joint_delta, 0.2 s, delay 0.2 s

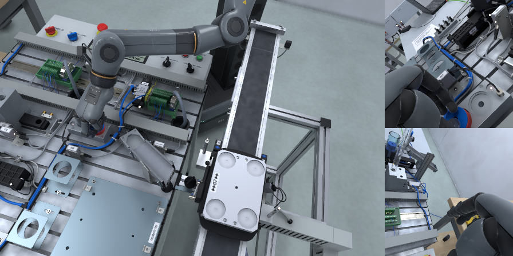R joints 96 45 -60 82 -110 88 -125, 607 3 1133, 0 0 -100, 100 0 0, 96, tips 17 -13 122, 29 106 124, 6 107 125, -18 107 121. L joints 37 41 -22 72 20 -74 53, 704 418 851, -1 0 -100, -81 -59 1, 12, tips 17 -35 121, 25 -59 123, 6 -68 125, -13 -41 61. Torso joints 611. Camera 711 878 1514, -31 -42 -85, -87 49 8

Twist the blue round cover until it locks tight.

R500501500501500500500500 L502498499497500500500493t501497499i500501500m500506498r500498496
